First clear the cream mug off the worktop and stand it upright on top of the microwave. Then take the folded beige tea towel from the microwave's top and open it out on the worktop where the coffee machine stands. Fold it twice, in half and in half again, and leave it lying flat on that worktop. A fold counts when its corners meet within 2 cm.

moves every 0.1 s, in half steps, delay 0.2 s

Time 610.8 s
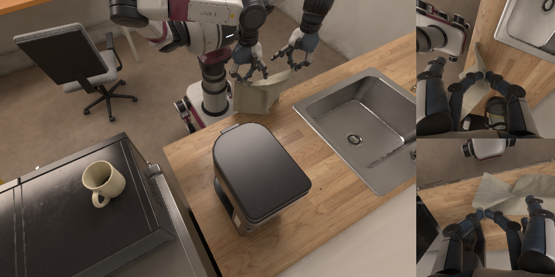C559 R528636394500600500592500538000t500488644i523578645m500505646r477578645e449569393 L579640413500600499570499429000t500508645i523422645m500491647r477411640e612570485

R478462540500492503500e481486518 L473468562501488501500e527518529
R478466540501492501500 L472472557501490501500e523518522
R487480524 L482484536503494500500e515514510
R496494507
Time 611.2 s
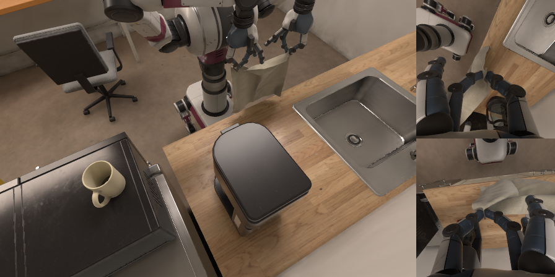C559 R524626402500600500589500545000t500488644i523578645m500505646r477578645e445567397 L573632427500600499576499435000t500508645i523422645m500491647r477411640e617572493

hold
hold
L499500501
hold
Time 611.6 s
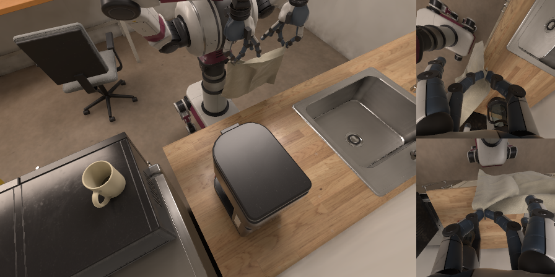C559 R522624405500600500589500546000t500488644i523578645m500505646r477578645e443566398 L571630431500600500578500437000t500508645i523422645m500491647r477411640e619573495

hold
hold
hold
hold
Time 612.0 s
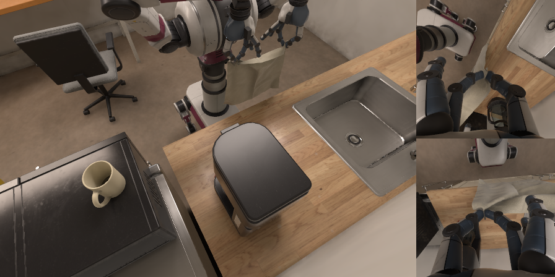C559 R522624405500600501589500546000t500488644i523578645m500505646r477578645e443566398 L571630432500600500578500437000t500508645i523422645m500491647r477411640e619573495

hold
hold
hold
hold
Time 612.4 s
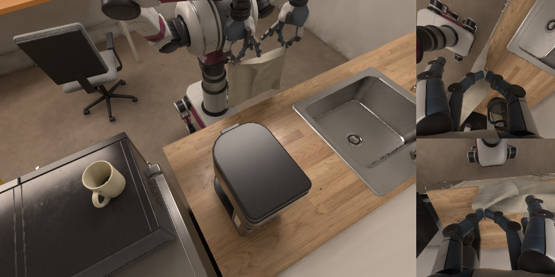C559 R522624405500600501589500546000t500488644i523578645m500505646r477578645e443566398 L571630432500600500578500437000t500508645i523422645m500491647r477411640e619573495

hold
hold
hold
hold
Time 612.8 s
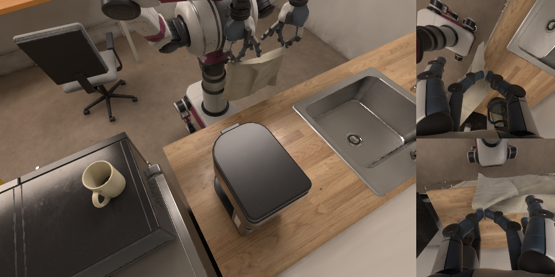C559 R522624405500600501589500546000t500488644i523578645m500505646r477578645e443566398 L571630432500600500578500437000t500508645i523422645m500491647r477411640e619573495

hold
hold
hold
hold
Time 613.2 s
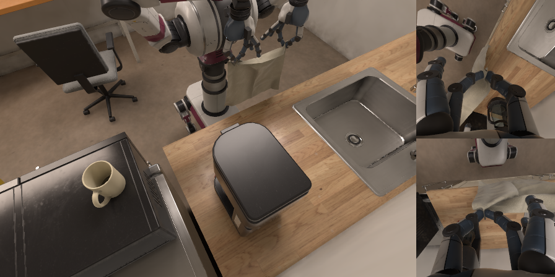C559 R522624405500600501589500546000t500488644i523578645m500505646r477578645e443566398 L571630432500600500578500437000t500508645i523422645m500491647r477411640e619573495

hold
hold
hold
hold
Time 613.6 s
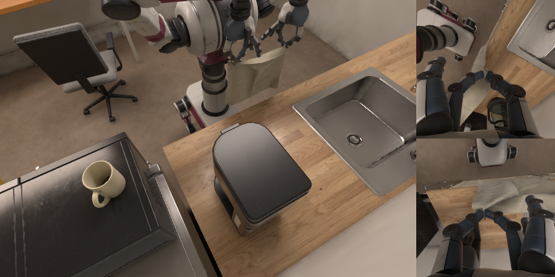C559 R522624405500600501589500546000t500488644i523578645m500505646r477578645e443566398 L571630432500600500578500437000t500508645i523422645m500491647r477411640e619573495

hold
hold
hold
hold
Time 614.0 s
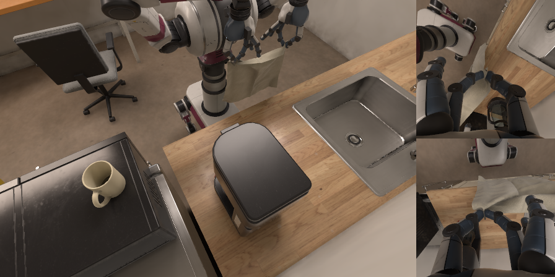C559 R522624405500600501589500546000t500488644i523578645m500505646r477578645e443566398 L571630432500600500578500437000t500508645i523422645m500491647r477411640e619573495

hold
hold
hold
hold
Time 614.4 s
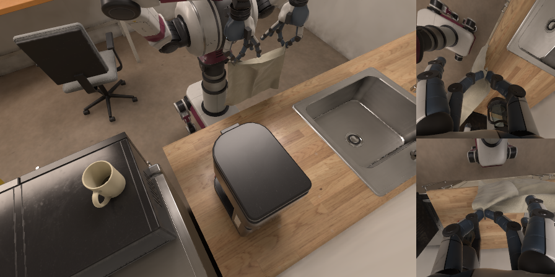C559 R522624405500600501589500546000t500488644i523578645m500505646r477578645e443566398 L571630432500600500578500437000t500508645i523422645m500491647r477411640e619573495

hold
hold
hold
hold
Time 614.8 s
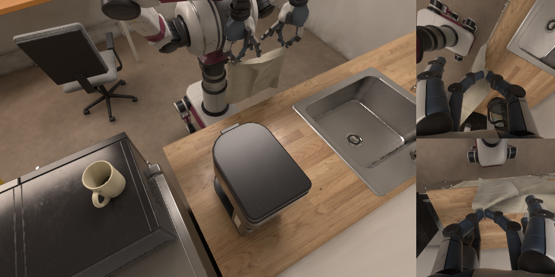C559 R522624405500600501589500546000t500488644i523578645m500505646r477578645e443566398 L571630432500600500578500437000t500508645i523422645m500491647r477411640e619573495

hold
hold
hold
hold
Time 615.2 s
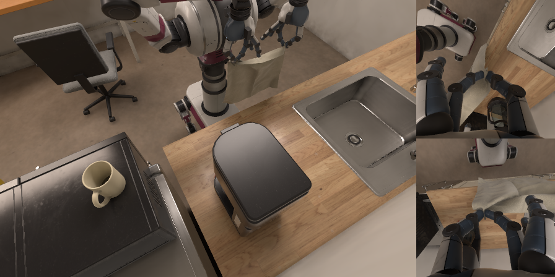C559 R522624405500600501589500546000t500488644i523578645m500505646r477578645e443566398 L571630432500600500578500437000t500508645i523422645m500491647r477411640e619573495

hold
hold
hold
hold
hold
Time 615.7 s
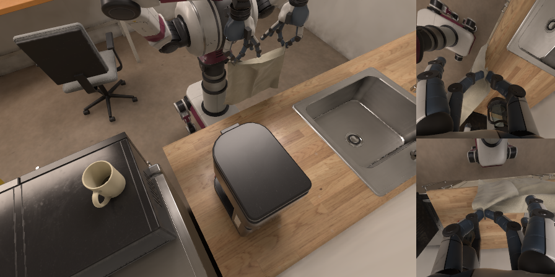C559 R522624405500600501589500546000t500488644i523578645m500505646r477578645e443566398 L571630432500600500578500437000t500508645i523422645m500491647r477411640e619573495

hold
hold
hold
hold
hold
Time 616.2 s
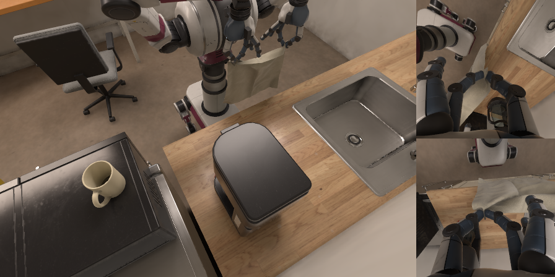C559 R522624405500600501589500546000t500488644i523578645m500505646r477578645e443566398 L571630432500600500578500437000t500508645i523422645m500491647r477411640e619573495

hold
R504536502 L504534502
R506572500499498501500 L511570503
R509586495 L516584502
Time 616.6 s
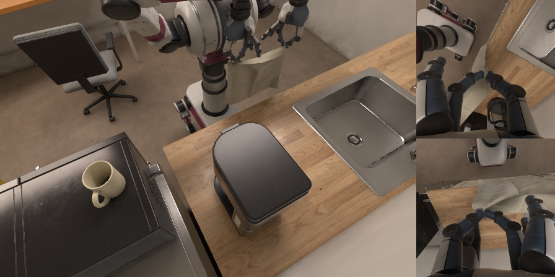C559 R522624405500600500589500546000t500488644i523578645m500505646r477578645e443566398 L571631432500600500578500437000t500508645i523422645m500491647r477411640e619573495

R513582488 L518578496499500501500
R522566471 L523562478
R531550449e532526470 L532546458
R539538433e533530468 L538534442
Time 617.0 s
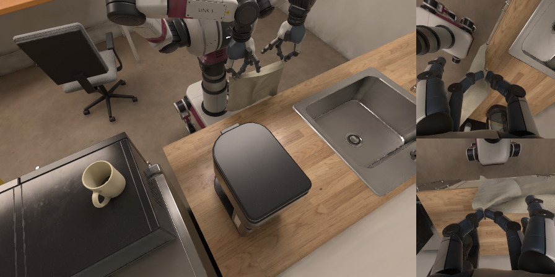C559 R524640404499600500588501547000t500488644i523578645m500505646r477578645e447569394 L574646431500600500578500437000t500508645i523422645m500491647r477411640e623578493

R540532429499500499500e535528473 L540526437
R540528429e536528477 L538524439
R539528430e537528478 L538524439
R539532430e537532478 L537530437
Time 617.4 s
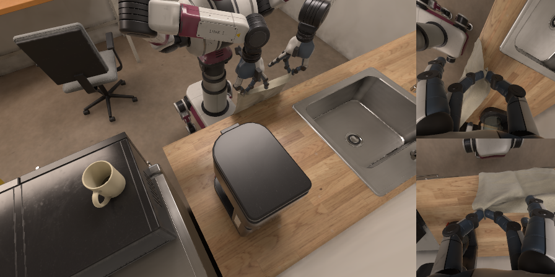C559 R533650389499600500588501547000t500488644i523578645m500505646r477578645e454575388 L583655419499600500578501437000t500508645i523422645m500491647r477411640e625583486

R539538430 L537534437
R537542435 L537538440
R537542437 L534538440
R536544436 L534538440
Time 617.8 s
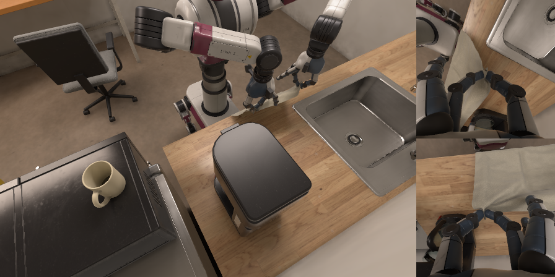C559 R540657376499600500588501547000t500488644i523578645m500505646r477578645e463582383 L590661407499600501578501437000t500508645i523422645m500491647r477411640e624587477

R536546436 L534540440
R534546437e539550483 L534540440
R533544441 L531540443
R530542444 L528536446
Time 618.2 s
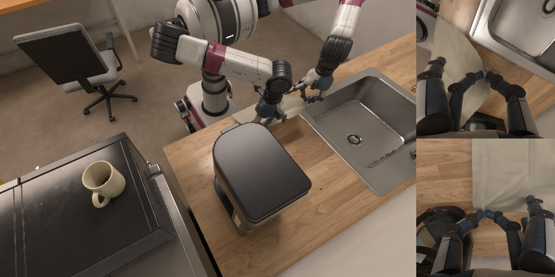C559 R549668361499600500588501547000t500488644i523578645m500505646r477578645e473590380 L598670393499600500578501437000t500508645i523422645m500491647r477411640e623594467

R528540448 L527534450
R528538451 L527534453
R528538451 L525534451
R527540450 L525536451
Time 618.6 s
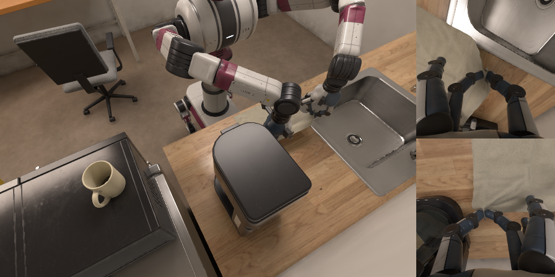C559 R555677349499600500588501547000t500488644i523578645m500505646r477578645e482601378 L604678381499600500578501437000t500508645i523422645m500491647r477411640e620601458

R527540450 L525536451
R527540450 L525536451
R525538454 L524534455
R516524471 L515522472
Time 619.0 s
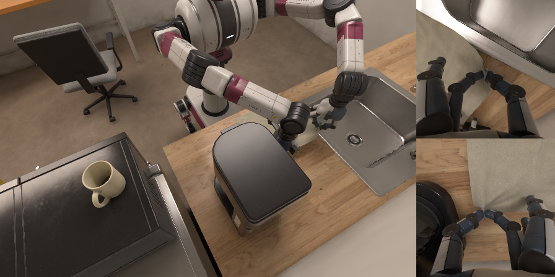C559 R561685339499600500588500547000t500488644i523578645m500505646r477578645e492612378 L610686371499600500578501437000t500508645i523422645m500491647r477411640e616609449

L505508490
R500498500
hold
hold
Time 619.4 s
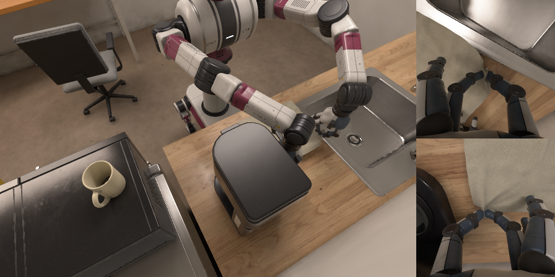C559 R563689334500600500588500547000t500488644i523578645m500505646r477578645e501622382 L612690366500600500578500437000t500508645i523422645m500491647r477411640e612615444

hold
hold
hold
hold
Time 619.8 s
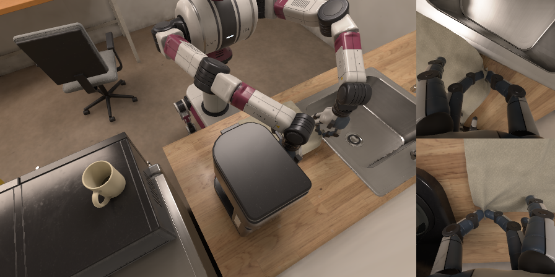C559 R563690334500600500588500547000t500488644i523578645m500505646r477578645e500622381 L612690366500600500578500437000t500508645i523422645m500491647r477411640e612615444

hold
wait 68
R497516491 L506516489500496500500
R495532483501500499500 L509532478500492500500
R498540483 L506538480501492499500
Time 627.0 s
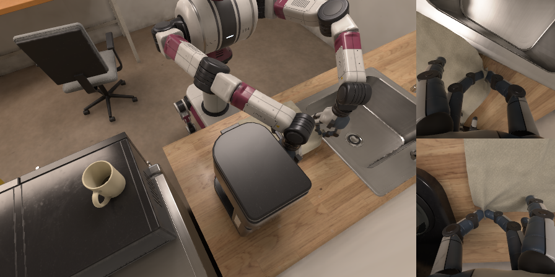C559 R563690333500600499588500547000t500488644i523578645m500505646r477578645e500622381 L613690365500600500578500437000t500508645i523422645m500491647r477411640e612615444

R502532490 L502534490
R506524500 L496526498499498499500
R510520505 L494520503
R506514503 L496512504
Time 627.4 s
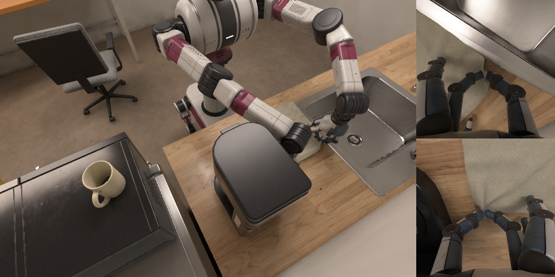C559 R563697331500600500588499547000t500488644i523578645m500505646r477578645e503629383 L613697362500600500581500441000t500508645i523422645m500491647r477411640e609622440

hold
L499506501
hold
Rm500477487 Lt500484492m500524487
